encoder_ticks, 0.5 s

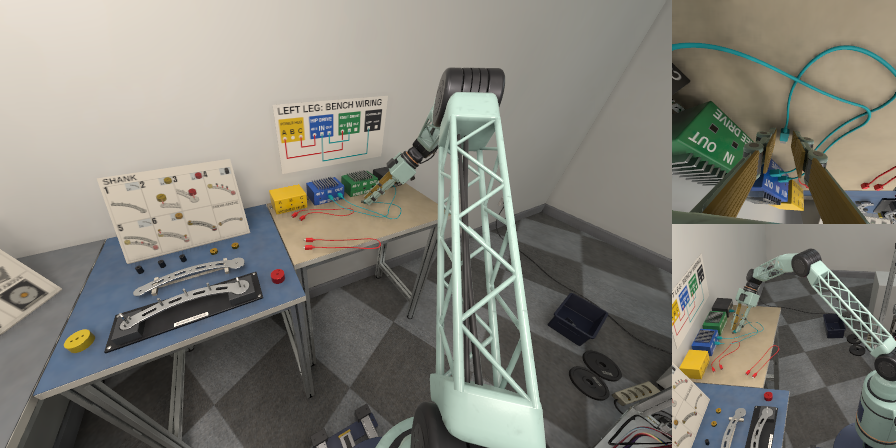R joints 37 56 68 42 69 -119, 909 -406 30, 30 55 -78, -88 48 0, 31. Torso joints 19. Base. Camera 59 173 614, 73 -34 -59, -42 -91 0
2473,2686,2827,2526,2831,693,31,19,0,0,2048

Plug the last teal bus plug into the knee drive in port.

2474,2687,2826,2526,2831,693,0,19,0,0,2048
